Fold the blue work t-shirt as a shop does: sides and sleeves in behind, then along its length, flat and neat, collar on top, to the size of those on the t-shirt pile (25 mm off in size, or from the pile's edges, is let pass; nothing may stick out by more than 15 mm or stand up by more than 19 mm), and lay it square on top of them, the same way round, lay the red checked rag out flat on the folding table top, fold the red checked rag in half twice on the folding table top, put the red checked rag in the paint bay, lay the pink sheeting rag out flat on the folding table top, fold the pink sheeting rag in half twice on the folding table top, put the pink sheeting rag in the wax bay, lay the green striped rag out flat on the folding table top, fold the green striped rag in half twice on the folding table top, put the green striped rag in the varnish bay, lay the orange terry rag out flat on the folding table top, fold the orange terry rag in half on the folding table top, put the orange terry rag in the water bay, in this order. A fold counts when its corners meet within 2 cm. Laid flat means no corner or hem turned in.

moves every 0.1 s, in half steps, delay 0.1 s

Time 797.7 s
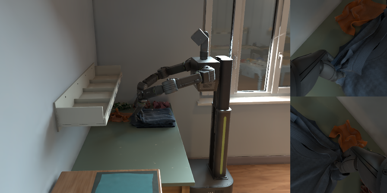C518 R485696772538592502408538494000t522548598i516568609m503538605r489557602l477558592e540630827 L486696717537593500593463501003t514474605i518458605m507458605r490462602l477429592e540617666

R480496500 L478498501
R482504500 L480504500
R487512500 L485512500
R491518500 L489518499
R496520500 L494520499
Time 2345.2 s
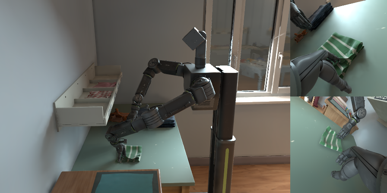C518 R476692669500600500459500409027t513519605i517559605m504559605r489559602l477561591e519594728 L459709593501598478473479406080t512507604i518415605m503414605r489414602l476415587e508626551

L497498488
L495496482
L495496478
L493496477
L493496477
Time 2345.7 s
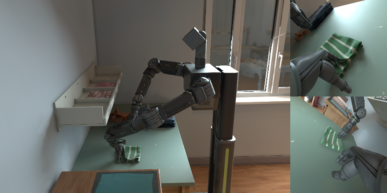C518 R476692669500600500459500409027t513519605i517559605m504559605r489559602l477561591e519594728 L458708590501598478473479406080t512507604i518415605m503414605r489414602l476415587e508626550

L493496477
L493498477
L493496477
L496496476
L496496476
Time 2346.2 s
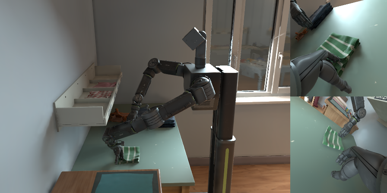C518 R476692669500600500459500409027t513519605i517559605m504559605r489559602l477561591e519594728 L456708585501598478473479406080t512507604i518415605m503414605r489414602l476415587e508626550

L496496476
L496496476
L497494479
L499494479
L498494481
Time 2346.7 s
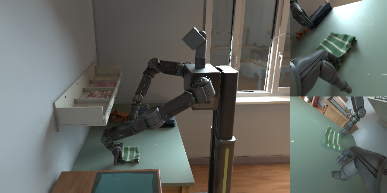C518 R476692669500600500459500409027t513519605i517559605m504559605r489559602l477561591e519594728 L454707581501598478473479406080t512507604i518415605m503414605r489414602l476415587e508626549

L499494484
L499496488
L501496494
hold
hold
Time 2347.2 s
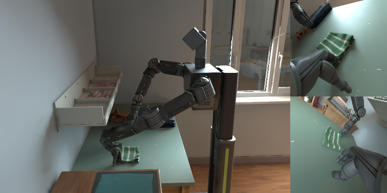C518 R476692669500600500459500409027t513519605i517559605m504559605r489559602l477561591e519594728 L453707578501598478473479406080t512507604i518415605m503414605r489414602l476415587e508626549

L506494496500496500500t500497500i500502500m500503500r500502500l500502501
L508492493503492499500t500495500i500507500m500505500r500508500l500507503
L508486488504486500500t500495500i500509500m500505500r500505500l500507503
L509480486506482501500t500495500i500503500m500505500r500505500l500502501
L510474483508476502500t500495500i500503500m500505500r500504500l500502501e513480449
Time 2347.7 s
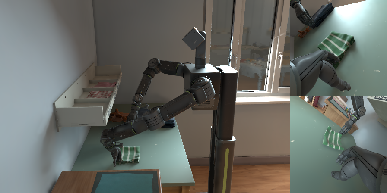C518 R476692669500600500459500409027t513519605i517559605m504559605r489559602l477561591e519594728 L454705577502598480479481404068t513501604i518423606m504420605r489420602l476421590e509625545

L513470482510472502500t500498500i500501500m500501500
L515470483510468502500t500491501i500505500m500502500
L516470485510466502500t500499500i500499500
L516472490510466502500t500492500i500502500m500503500
L517474492510466502500t500502499i500499499m500502500
